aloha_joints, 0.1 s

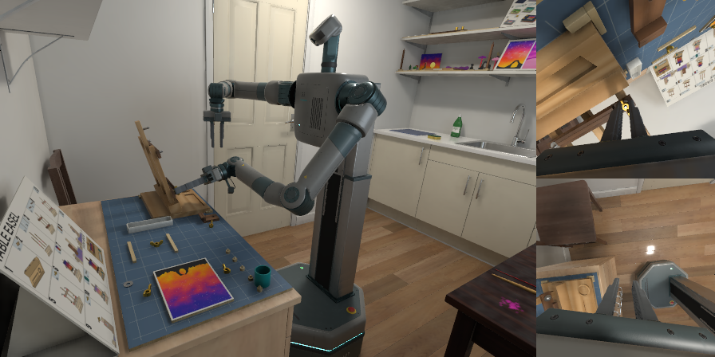R joints 90 78 -91 138 90 -90 -15, 392 -380 1016, 0 0 -100, -97 26 0, 30. L joints 36 1 -74 94 -36 -82 52, 666 -109 908, 96 0 -28, 11 92 38, 14. Torso joints 764. Base. Camera 950 983 1324, -51 -80 -31, -85 52 5
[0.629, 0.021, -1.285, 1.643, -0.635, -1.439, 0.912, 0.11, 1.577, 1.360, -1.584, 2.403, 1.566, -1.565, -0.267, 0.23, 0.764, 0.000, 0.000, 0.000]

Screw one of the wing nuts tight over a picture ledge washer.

[0.765, 0.054, -1.455, 1.646, -0.522, -1.525, 0.449, 0.00, 1.576, 1.361, -1.584, 2.403, 1.565, -1.564, -0.268, 0.23, 0.764, 0.000, 0.000, 0.000]
